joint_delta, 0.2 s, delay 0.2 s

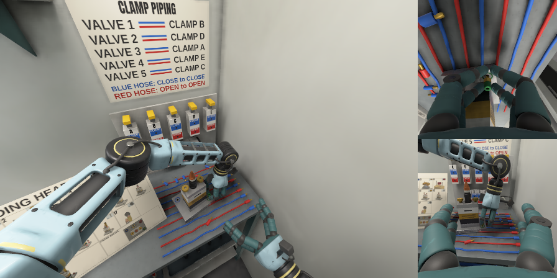R joints -38 37 -22 133 8 10 94, 357 -65 1011, 77 64 7, 64 -77 0, 112, tips 19 -66 131, 19 66 131, -19 66 131, -19 -66 131. L joints 85 7 -110 65 -84 83 -85, 486 52 897, -14 19 -97, -80 -59 0, 2, tips 19 12 129, 19 -6 128, -19 -12 130, -19 14 130. Torso joints 763. Base. Camera 138 13 1475, 77 12 -62, 16 -99 0

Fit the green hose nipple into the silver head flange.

Rt500500500i500500500m500500500r500500500 L496499498496498496497498t500498500i500502500m500508498r500492498 B500500500
